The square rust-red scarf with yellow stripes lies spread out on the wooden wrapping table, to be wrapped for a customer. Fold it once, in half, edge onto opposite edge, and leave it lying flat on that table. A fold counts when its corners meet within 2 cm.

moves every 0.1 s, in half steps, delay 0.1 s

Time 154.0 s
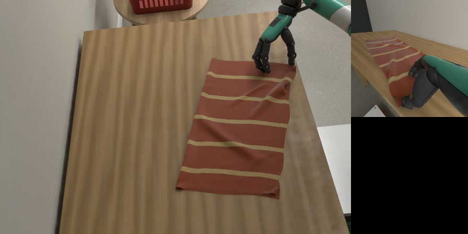C544 R562822640512591460408495461079t521509654i530607655m506611654

R504502502m499506500
R504502502t500494500i500505500m499508500
hold
hold
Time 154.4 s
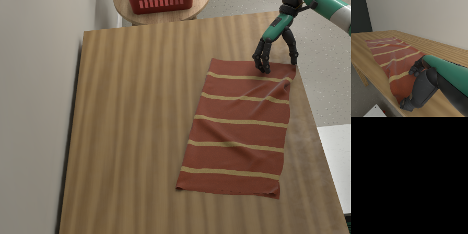C544 R563822640512591459408495461092t521503654i530613655m506618654

Rm500501501
Rt500503500i500498500m500499501
Rt500508500i500495500m500496500
R502500500t501512500i500493500m500495500
R502494500502500498500t500510500i500494500m500494500
R498484502504500498500t500508500i500494500m500493500
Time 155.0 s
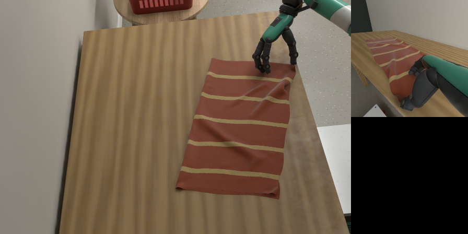C544 R563822640512591460408495461088t521506654i530610655m506618654

R491470513510500499500t500493500i500504500
R485458523514500503500t500494500i500503500m500495501
R480452533516500503500i500503500
R476454540516500503500m500498500
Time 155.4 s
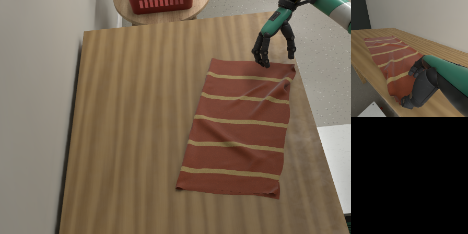C544 R562817643512593465408497461078t522511654i530607655m506611654

R478466535512502503500
R486478525508500501500
R493488512506500500500
hold
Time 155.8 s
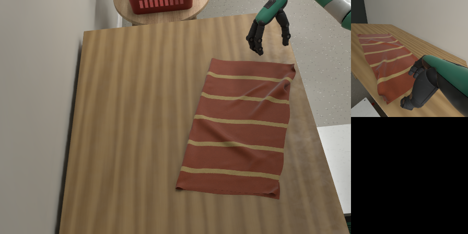C544 R557808651510596475408499461080t522508654i530609655m506608654

hold
hold
R499502490500492502500t500497500i500502500m500503500
R499504480500484504500
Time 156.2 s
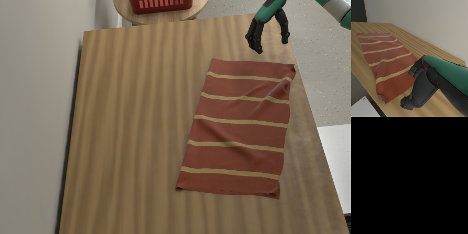C544 R557808651510597477408500460080t522508654i530609655m506608654

R498504468502474504500m500502500
R498504460504468504500
R497506458504466506500
R497506458502466506500
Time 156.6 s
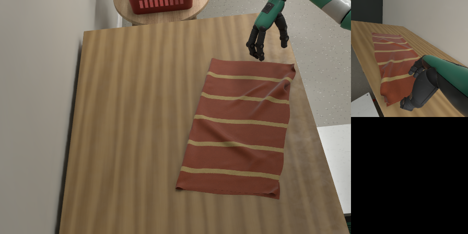C544 R556809644512598481418499442085t521506654i530610655m506611654

R497506456502464506500
R497506456502464508500
R497506458500466508500
R497506458500466506500
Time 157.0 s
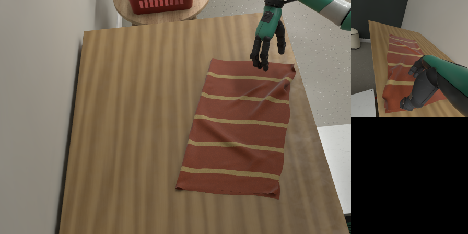C544 R556811635511599487437497422085t521505654i530610655m506611654

R497504456502466506500
R499504456502466506500
R499506456502466508500
R499506456502466508500
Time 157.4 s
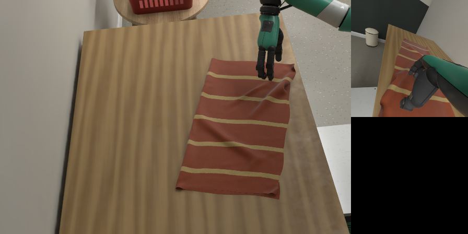C544 R555812625509599493460497408085t521505654i530610655m506611654

R501506456502466508500
R501506456502466508500
R501506454502466508500
R501506456502466508500
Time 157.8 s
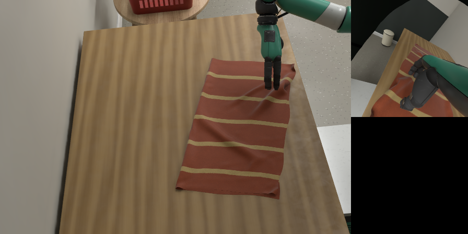C544 R555813615505600498486499401085t521505654i530610655m506611654

R502504464500472508500
R500502474500482506500
R501500486500492502500
R500500496
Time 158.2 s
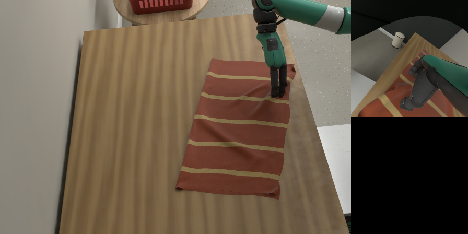C544 R556814609500600501504501400085t521505654i530610655m506611654

R500500500498500500500
hold
R500504502
R500524502
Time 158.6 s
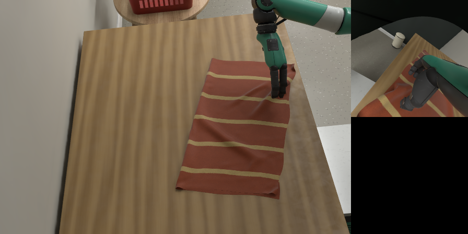C544 R556814608500600500505500400085t521505654i530610655m506611654

R500542500
R500540500
R500528500
R500512500
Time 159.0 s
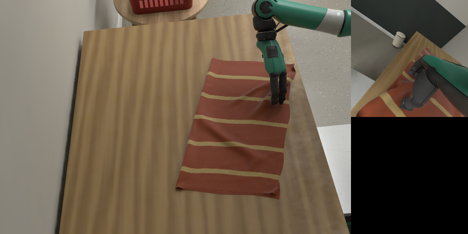C544 R556822608500600500505500400085t521505654i530610655m506611654

hold
Rt500504500i500498500m500498500
Rt500507500i500495500m500497500
Rt500509500i500494500m500496500
R500504502t500507500
R500504504t500504500m500497500
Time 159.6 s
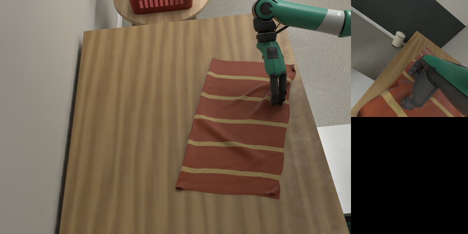C544 R556823608500600500505500400078t521509654i530607655m506608654

R500504506t501500500i500501500m500500501
R500504506t500497500m500502501
R500504506t500489500i500508500m500508501
R500504508t500495500i500502500m500502500
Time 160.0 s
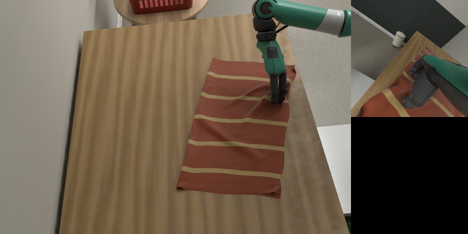C544 R555823609500600500505500400075t522512653i530607655m506608654

R499504508t500491500i500506500m500507500
R498504506t500494499i500503500
R500504506t500487499i500508500m500511500
R500502506t500492499i500503500m500508501
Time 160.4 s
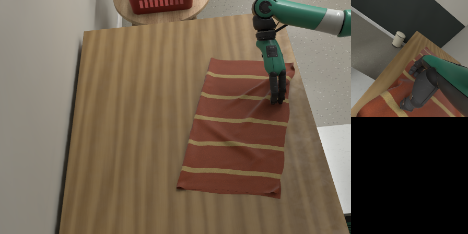C544 R555823611500600500505500400090t521502654i530613655m506613654

R500502506t501490499i500507499m500513500
Rt500495500i500507500m500513500
Rt500497501m499513500
R500502500m499508500
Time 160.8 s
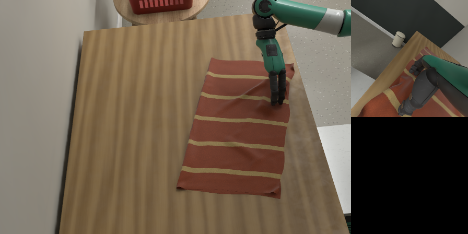C544 R555823612499600499505499400109t521492652i530620655m506623654

Rm500503500
Rt500504501i500498500m500499500
Rt500509502i500495501m500496501
Rt500513503i500493502m500494501
